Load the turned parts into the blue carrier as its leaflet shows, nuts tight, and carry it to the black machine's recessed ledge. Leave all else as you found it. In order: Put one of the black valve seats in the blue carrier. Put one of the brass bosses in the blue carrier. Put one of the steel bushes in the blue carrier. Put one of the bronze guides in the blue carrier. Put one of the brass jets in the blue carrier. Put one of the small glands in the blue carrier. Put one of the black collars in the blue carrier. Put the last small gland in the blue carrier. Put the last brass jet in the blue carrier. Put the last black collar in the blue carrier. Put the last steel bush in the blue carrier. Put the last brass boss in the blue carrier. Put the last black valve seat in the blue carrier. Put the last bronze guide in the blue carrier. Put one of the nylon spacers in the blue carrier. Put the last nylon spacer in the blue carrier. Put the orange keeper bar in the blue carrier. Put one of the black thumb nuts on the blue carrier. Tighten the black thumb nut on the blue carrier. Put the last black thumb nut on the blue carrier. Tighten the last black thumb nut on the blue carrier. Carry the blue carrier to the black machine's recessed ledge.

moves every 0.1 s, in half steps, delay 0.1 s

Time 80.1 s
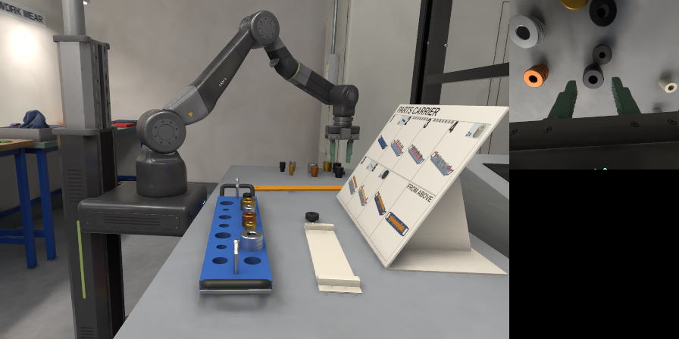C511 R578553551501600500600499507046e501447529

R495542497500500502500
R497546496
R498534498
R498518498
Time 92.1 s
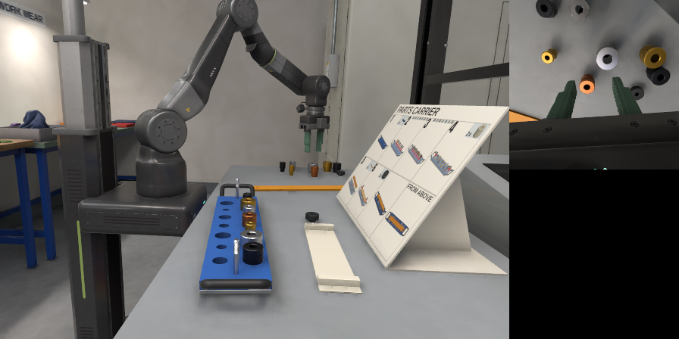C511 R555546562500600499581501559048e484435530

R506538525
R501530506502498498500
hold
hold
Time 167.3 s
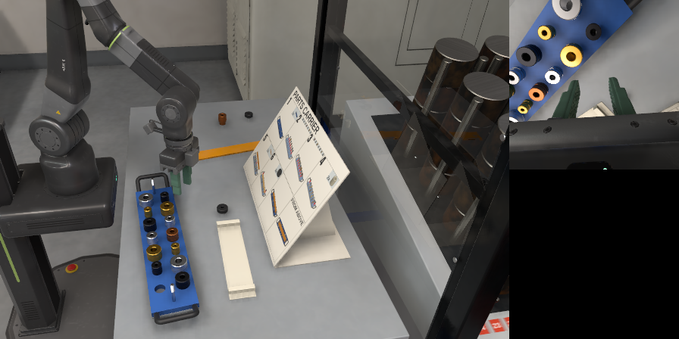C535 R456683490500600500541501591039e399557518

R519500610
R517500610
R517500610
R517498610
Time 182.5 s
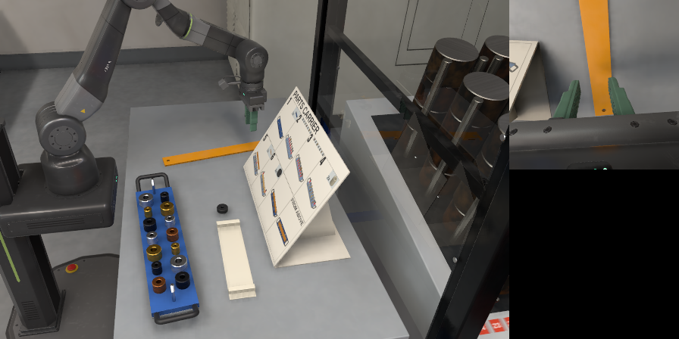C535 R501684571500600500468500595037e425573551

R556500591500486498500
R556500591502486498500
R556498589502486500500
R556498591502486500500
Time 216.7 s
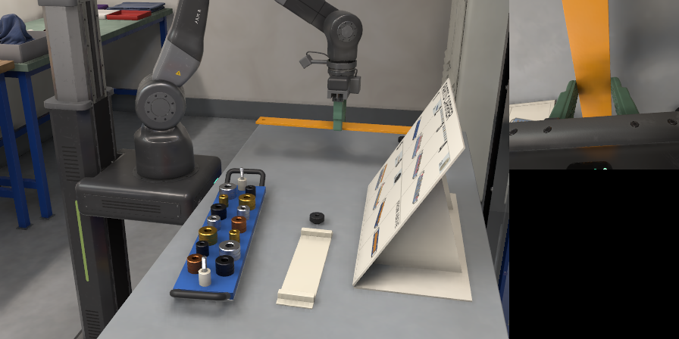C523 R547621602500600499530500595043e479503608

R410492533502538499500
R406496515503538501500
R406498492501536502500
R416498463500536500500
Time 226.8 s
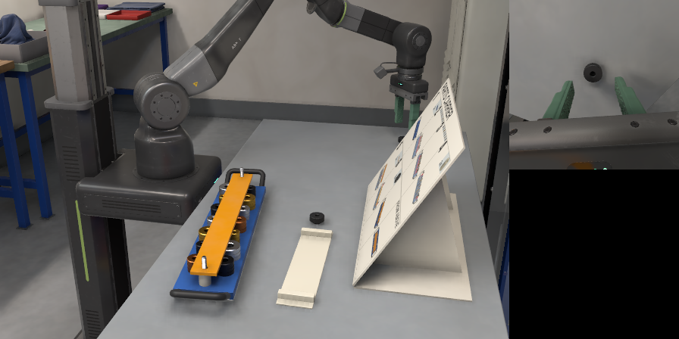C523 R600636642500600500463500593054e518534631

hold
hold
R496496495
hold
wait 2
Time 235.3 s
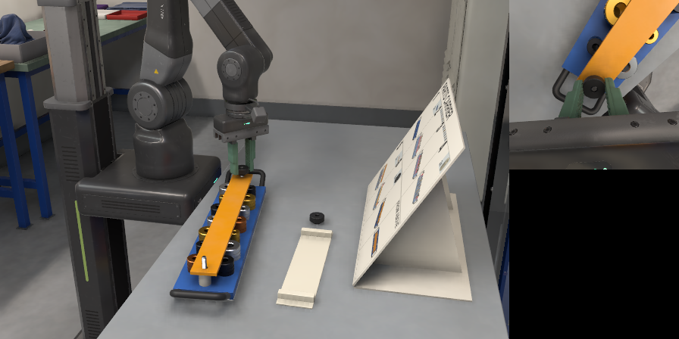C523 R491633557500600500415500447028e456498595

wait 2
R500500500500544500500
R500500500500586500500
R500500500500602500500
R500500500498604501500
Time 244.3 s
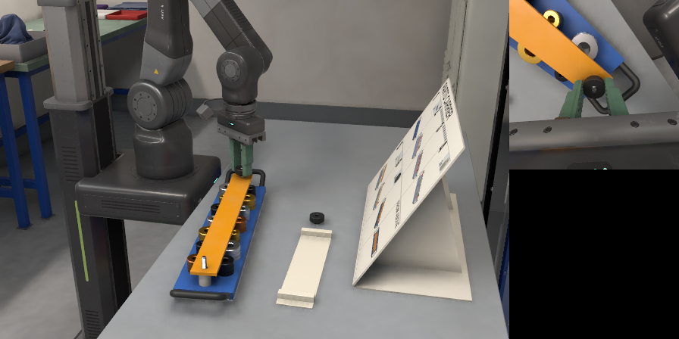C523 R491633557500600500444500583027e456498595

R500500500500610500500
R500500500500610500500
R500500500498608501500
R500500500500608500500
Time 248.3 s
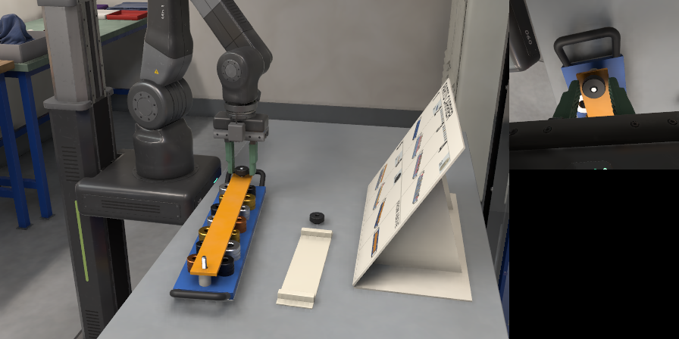C523 R491633557500600500599500486037e456498595

R501500502502392499500
R501500502500390500500
R500498500500390500500
R500498500500392500500
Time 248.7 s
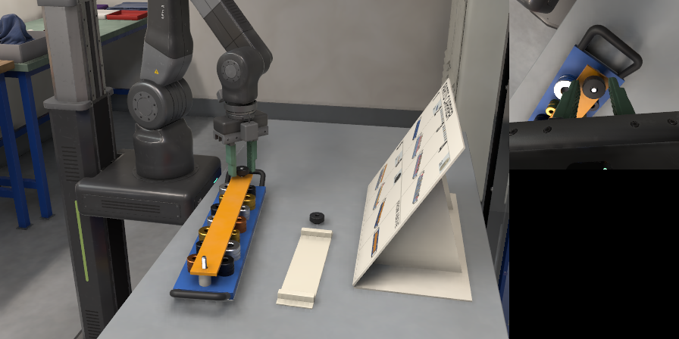C523 R491633557500600500578500563037e456498595

R500500500500392500500
R500500500500390500500
R500500500500390500500
R500500500500392500500
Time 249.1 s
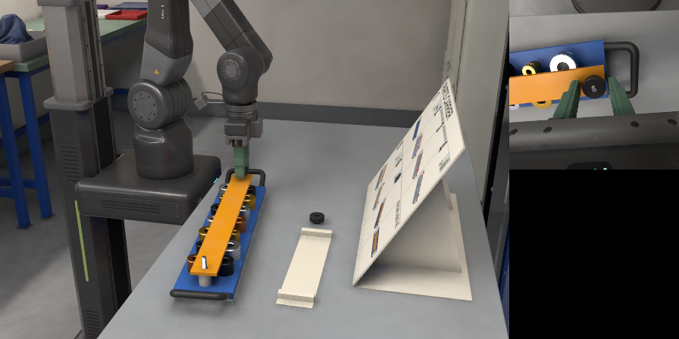C523 R491633557500600500508500600037e456498595

R499500503500392500500
R499500503500390500500
R500500500500390500500
R500500500500392500500
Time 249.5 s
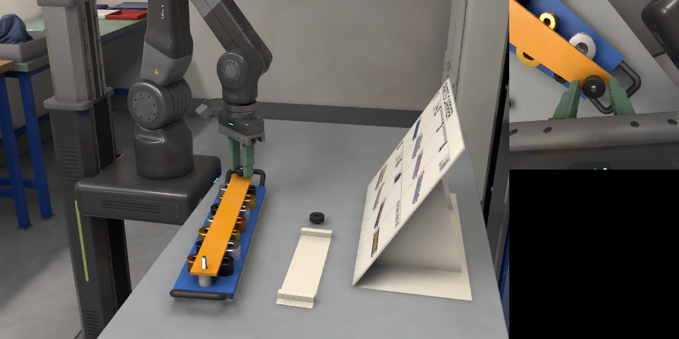C523 R491633557500600500433500574037e456498595

R500498500500392500500
R500498500500390500500
R500500500500390500500
R500500500502392499500
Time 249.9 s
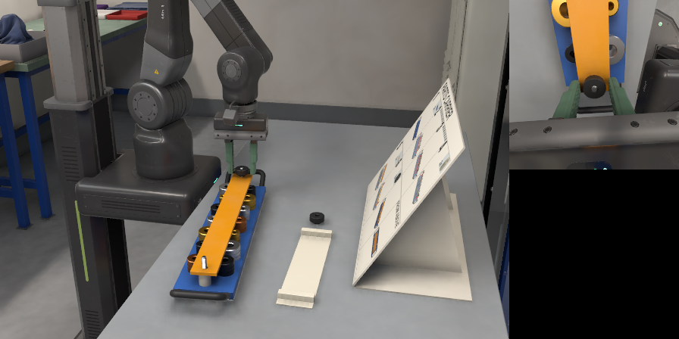C523 R491633557500600500400500502037e456498595

R498500501502392499500
R498500501500414500500
R501500502500458500500
hold
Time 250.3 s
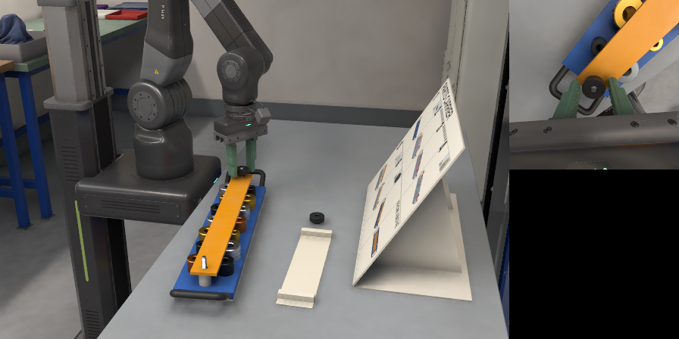C523 R491633557499600500426500433037e456498595

R500498500
hold
R500500500500500500462
hold
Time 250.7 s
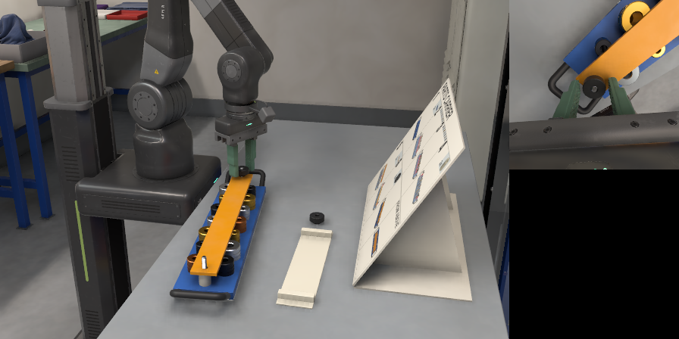C523 R491633557500600501429500430037e456498595

hold
hold
hold
hold
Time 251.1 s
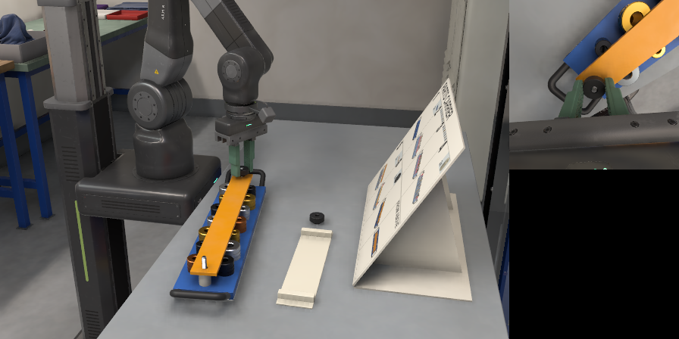C523 R491633557499600501429500430028e457498594

R498498501500524500500
R498498501498568501500
R498500501498598501500
R501500502498608501500
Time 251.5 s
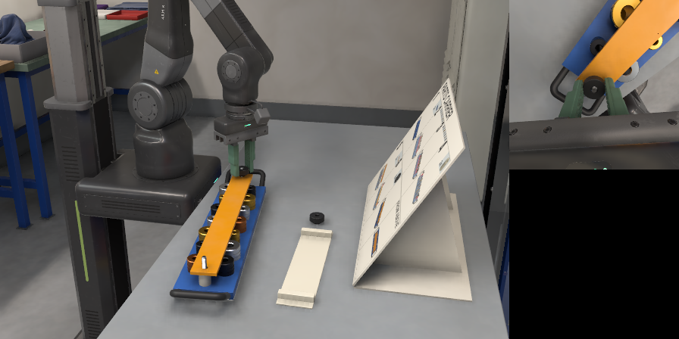C523 R491633557500600501420500440027e456498595

R501500502498610501500
R501500502498608501500
R501500502498608501500
R501500502501610502500
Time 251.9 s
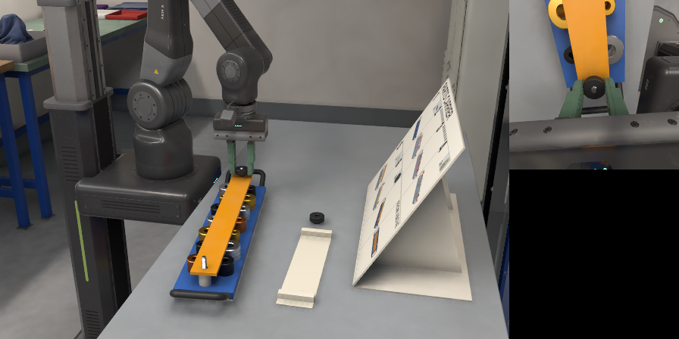C523 R491633557500600500403500526027e456498595

R501500502501610502500
R501500502501608502500
R501500502501608502500
R500500500501610502500
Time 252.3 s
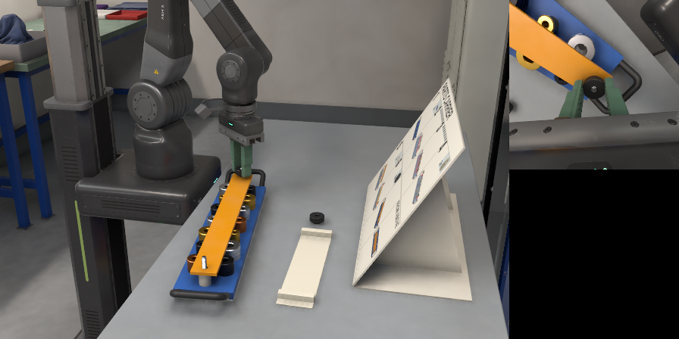C523 R491633557500600500452500588027e456498595

R500500500501610502500
R500500500500608500500
R500500500500608500500
R500500500500610500500
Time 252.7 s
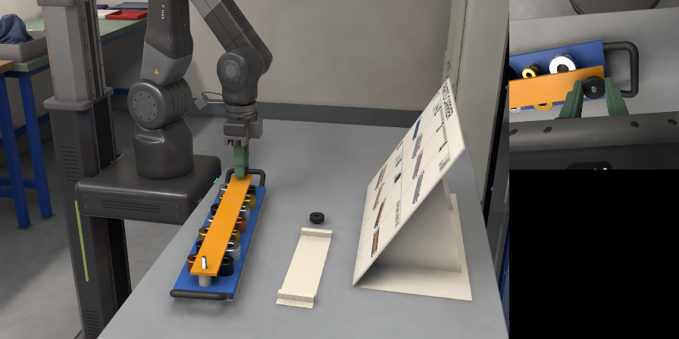C523 R491633557500600500531500595027e456498595

R500500500500610500500
R500500500501610502500
R500500500501608502500
R500500500500608500500
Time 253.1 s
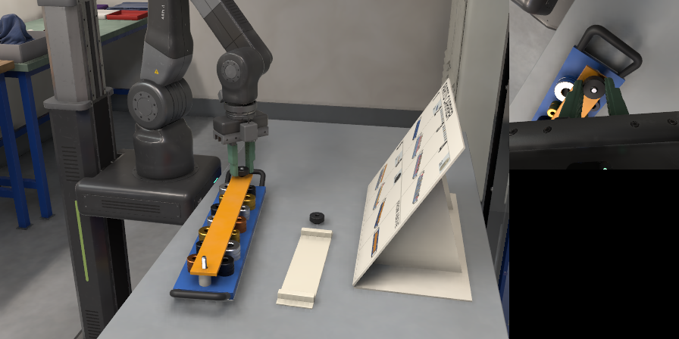C523 R491633557500600500591500542027e457498595

R500500500498610501500
R500500500498610501500
R500500500499608503500
R500500500499608503500
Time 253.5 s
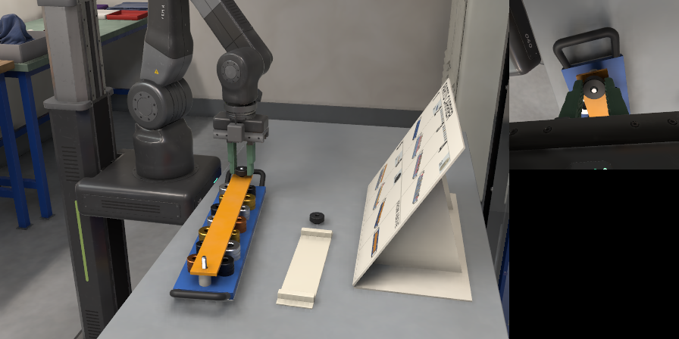C523 R491633557500600501593500463027e457498595

R500500500499610503500
R500500500501610502500
R498500501501608502500
R498500501501608502500
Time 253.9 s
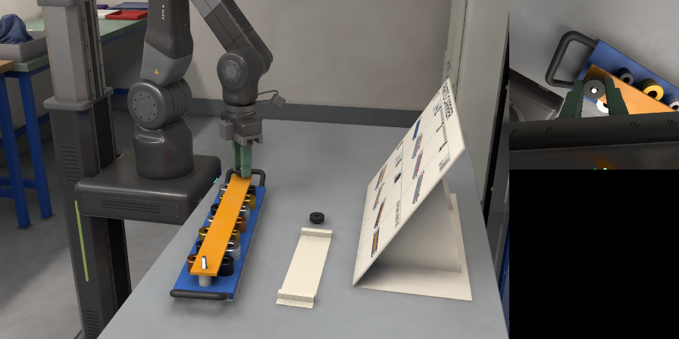C523 R491634557500600500537500407027e457498594

R498500501501586502500
R498500501501542502500
hold
hold
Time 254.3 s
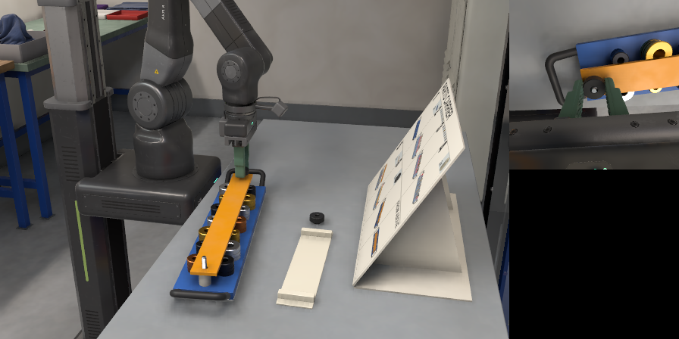C523 R491634557500600500480500402027e457498594

R498500501500500500514
R498500501500500500510
hold
hold
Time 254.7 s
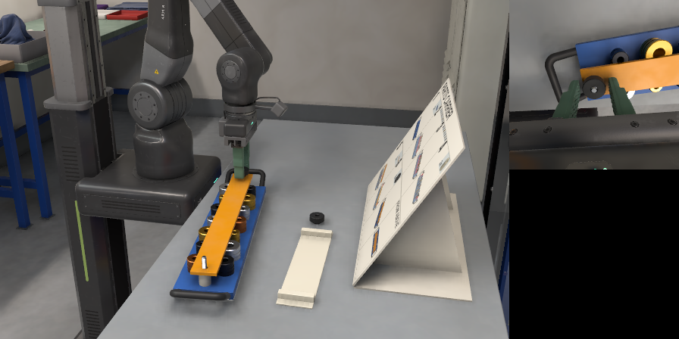C523 R491634557500600500479500402041e456498595

R500498500500492500500
R500498500500456500500
R501500502500414500500
R501500502500394500500
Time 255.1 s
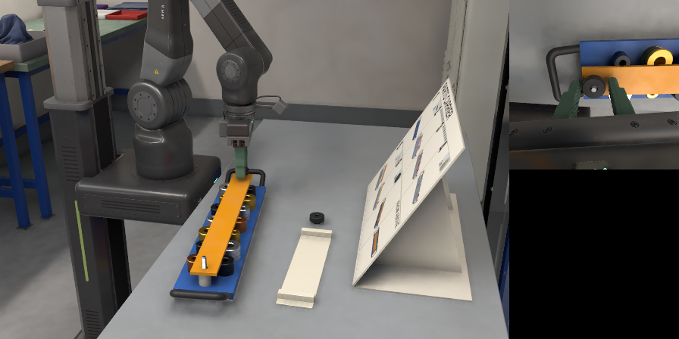C523 R491633557500600500501500400037e456498595

R500500500500392500500
R500500500500392500500
R500500500500392500500
R500500500502390499500
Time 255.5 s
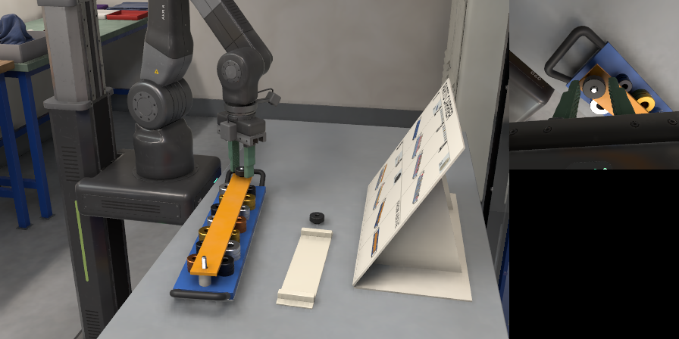C523 R491634557500600500573500432037e457498595

R500500500502390499500
R500498500500392500500
R500498500500392500500
R499500503500390500500
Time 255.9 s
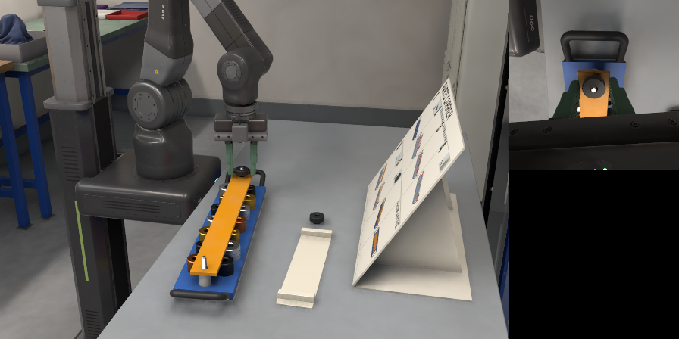C523 R491633557500600500600500507037e457498594

R500500500500390500500
R500500500500392500500
R500500500500392500500
R501500502500392500500
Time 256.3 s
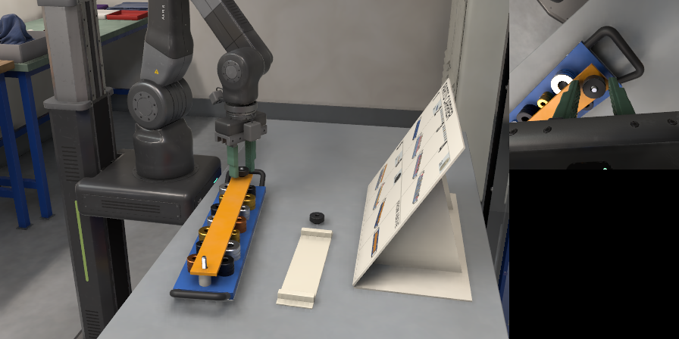C523 R491634557500600500571500570037e457498594

R501498502500390500500
R498500501502390499500
R498500501502392499500
R500500500500392500500
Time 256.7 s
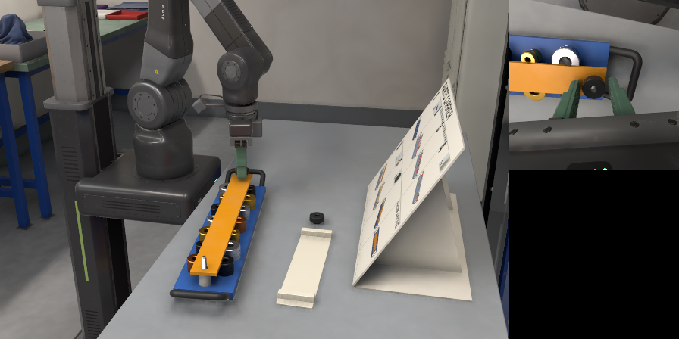C523 R491634557500600500497500600037e457498594

R500498500500390500500
R500500500500390500500
R500500500499392498500
R500500500500392500500
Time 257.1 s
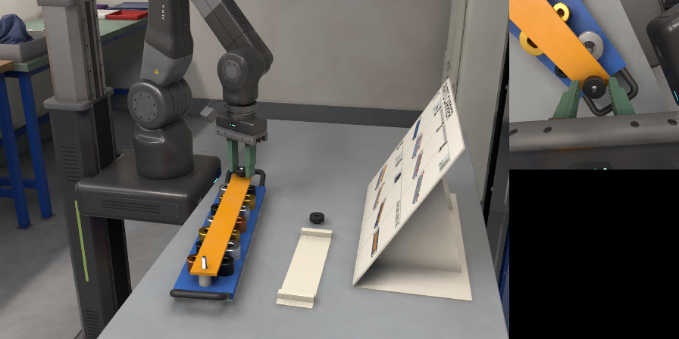C523 R491634557500600500419499559037e457498594

R500498500500392500500
R501500502500390500500
R499500503502390499500
R498500501502392499500
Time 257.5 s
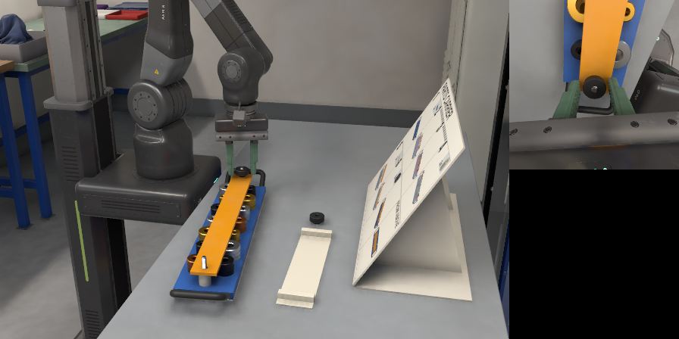C523 R491634557500600500402500481037e457498595

R500500500499400498500
R500500500499436498500
R500498500500476500500
hold
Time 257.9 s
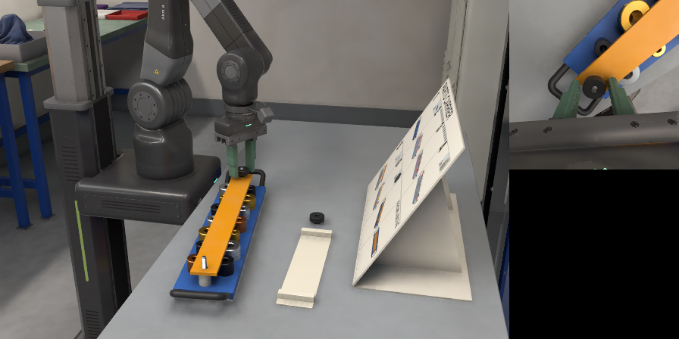C523 R491634557500600500428500430037e457498594

hold
R501500502500500500462
hold
hold
R498500501
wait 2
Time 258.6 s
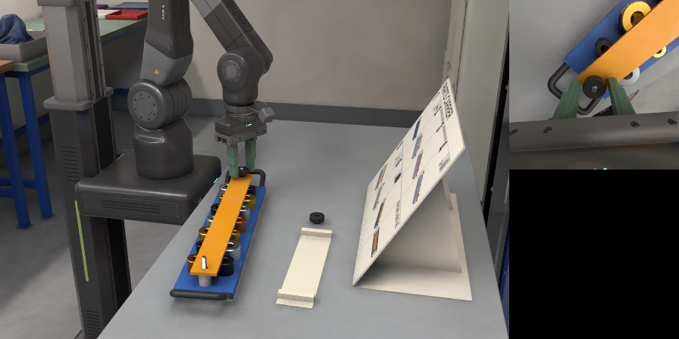C523 R491634557500600500429500430037e457498595

hold
hold
R500500500500508500500
R500500500500546500500
R500500500500586500500
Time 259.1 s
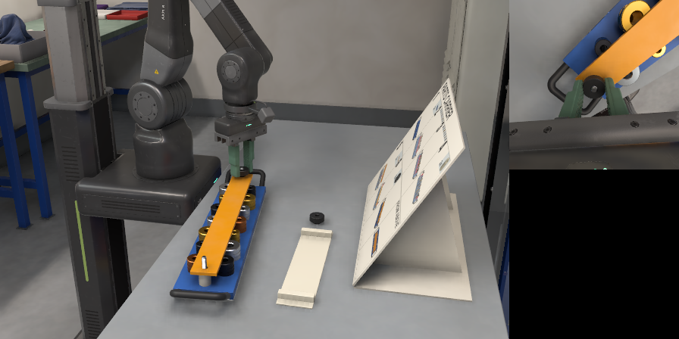C523 R491634557500600500427500431028e457498594

R500500500500606500500
R500500500500608500500
R500500500500608500500
R500500500498610501500
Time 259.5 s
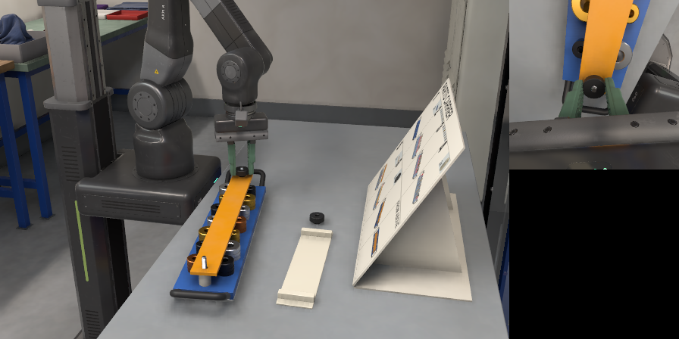C523 R491634557500600500400500496028e457498594

R500500500499610503500
R500500500501608502500
R500500500500608500500
R500500500500610500500
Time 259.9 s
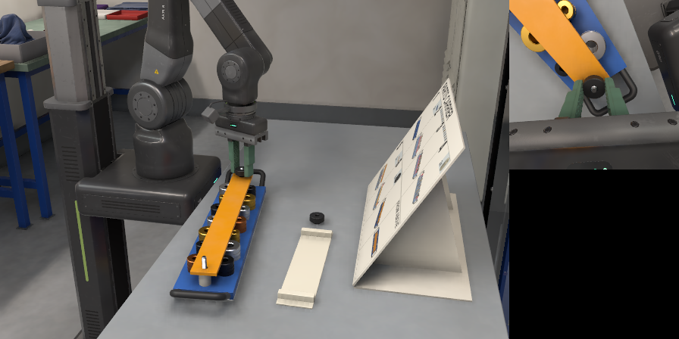C523 R491634557500600500428500570028e457498595

R500500500501610502500
R498500501501610502500
R498500501500608500500
R498500501500608500500
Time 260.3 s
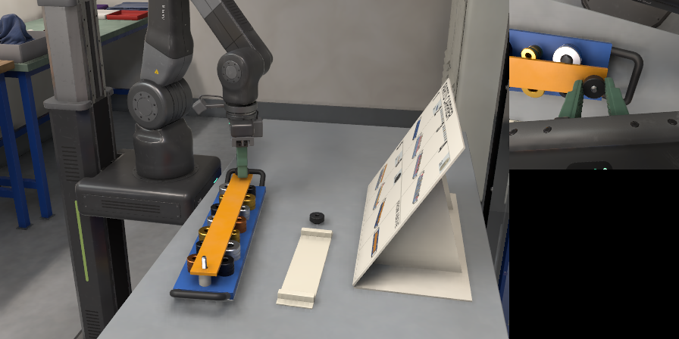C523 R491634557500600500502500600028e457498594

R498500501500610500500
R498500501500610500500
R498500501501610502500
R498500501501608502500
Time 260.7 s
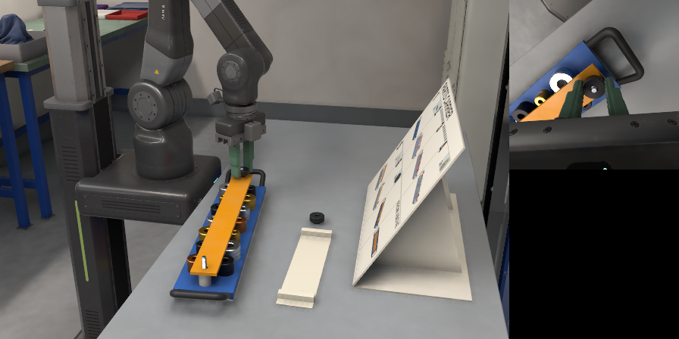C523 R491634557500600500574500567028e457498594

R500500500500608500500
R500500500498610501500
R500500500499610503500
R501500502499608503500
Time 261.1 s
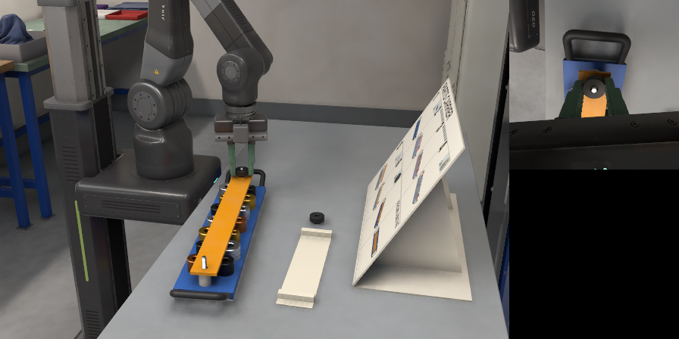C523 R491634557500600501600500493028e457498594

R501500502499608503500
R501500502500610500500
R501500502500610500500
R500500500500608500500
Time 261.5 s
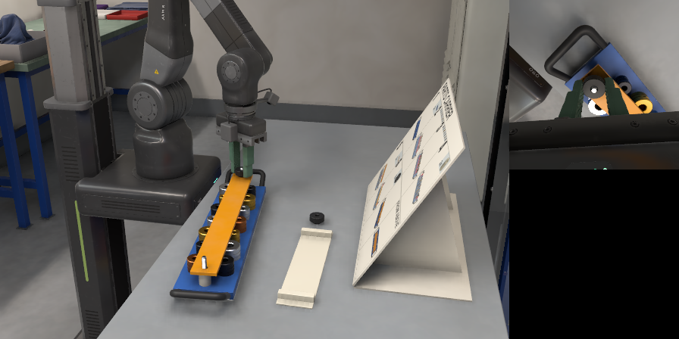C523 R491634557500600500563500422028e457498594

R500500500500608500500
R500500500500602500500
R500500500501566502500
hold
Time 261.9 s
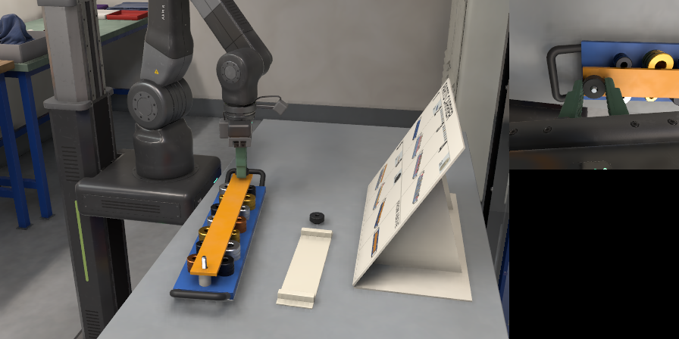C523 R491634557500600500489500401028e457498594

hold
R500500500500500500500
hold
hold
R500500500500500500515
R500500500500500500510
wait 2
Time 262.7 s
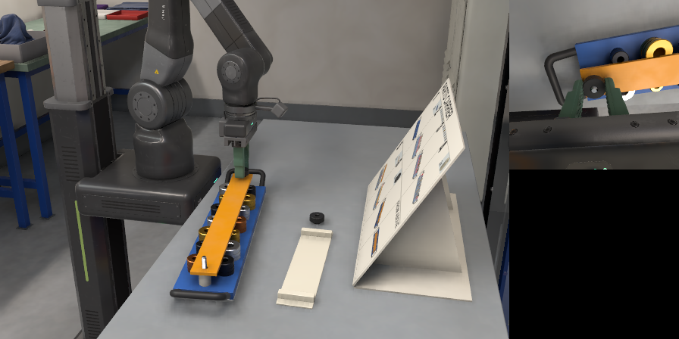C523 R491634557500600500479500402028e457498594

hold
hold
R501500502500492500500
R501500502500454500500
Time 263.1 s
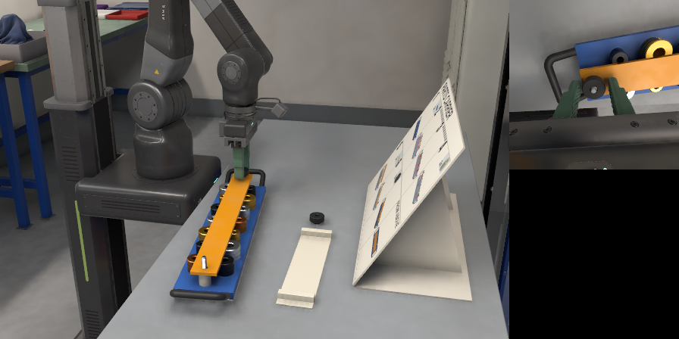C523 R491634557500600500479500402038e457498594

R500500500500414500500
R498498501502396499500
R498498501502392499500
R500500500500390500500
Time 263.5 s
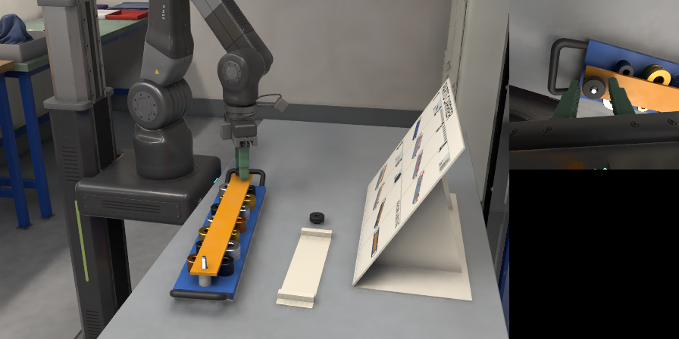C523 R491634557499600501531501405038e457498594

R500500500500390500500
R501500502500392500500
R500500500502392499500
R500500500502390499500
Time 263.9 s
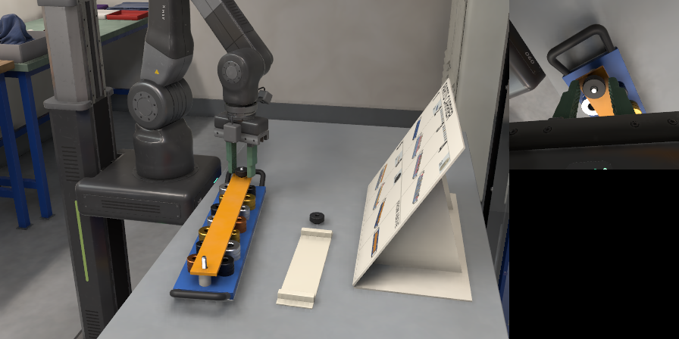C523 R491634557499600500590501457038e457498594

R500500500500390500500
R501498502500390500500
R498498501500392500500
R500500500502392499500
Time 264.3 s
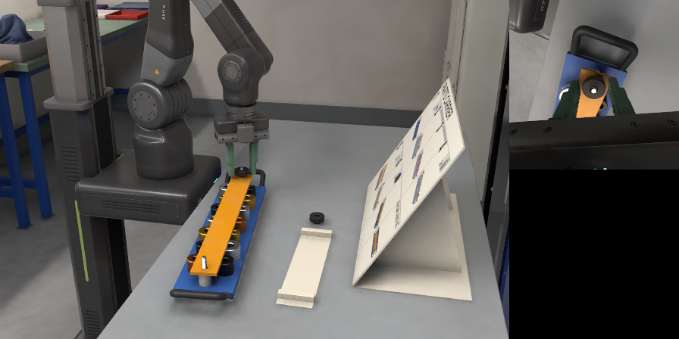C523 R491634557499600500593501537038e457498594

R500500500502390499500
R500500500500390500500
R498500501500392500500
R501500502500392500500
